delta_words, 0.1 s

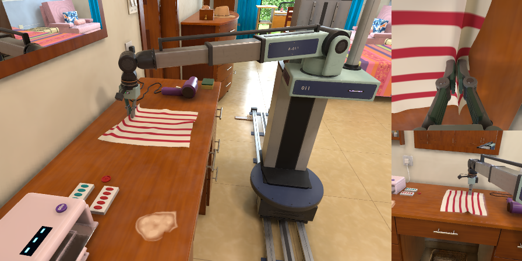R -277 482 932, -8 100 1, -98 -8 16, 3. Base. Camera 505, 0 52 86, 100 -1 0

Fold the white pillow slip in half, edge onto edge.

R right 24 up 20 near 4 tipaway 2 tipleft 11 open 3 B500500500
